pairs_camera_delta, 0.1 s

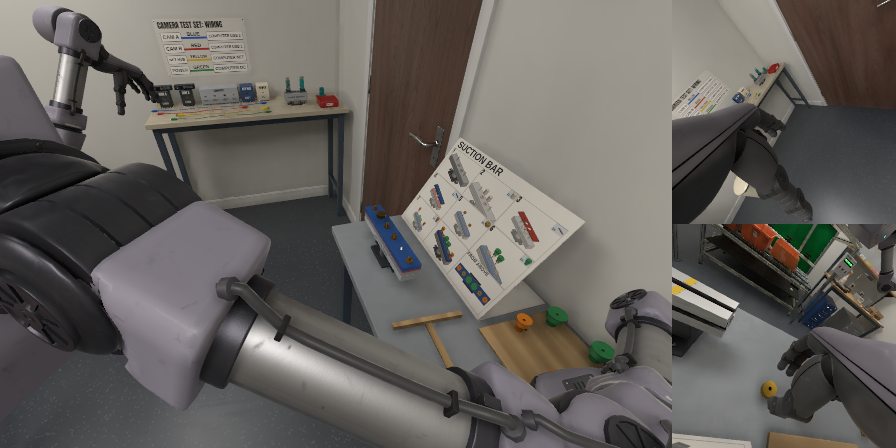R 333 335 488, -1 79 62, -100 -1 0, 39, tips 15 20 124, 23 73 125, 5 73 125, -11 40 66, -27 38 59. L -557 -338 873, -1 79 62, -35 58 -74, 96, tips 15 12 123, 26 -105 124, 5 -106 125, -16 -106 122, -40 -102 103. Base. Camera 623, 1 -79 -62

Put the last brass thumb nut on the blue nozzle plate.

R: position x=+0 y=+1 z=-1 rotation rx=-0.2 ry=-0.3 rz=-0.2 grip=+1 thumb thumb_x=+0 thumb_y=+0 thumb_z=+0 index index_x=+0 index_y=+0 index_z=+1 middle middle_x=+0 middle_y=-1 middle_z=+0 ring ring_x=+0 ring_y=+0 ring_z=-1 little little_x=+0 little_y=+0 little_z=+0 | L: position x=+0 y=+0 z=+0 | base forward=+0 left=+0 turn_left=+0.0
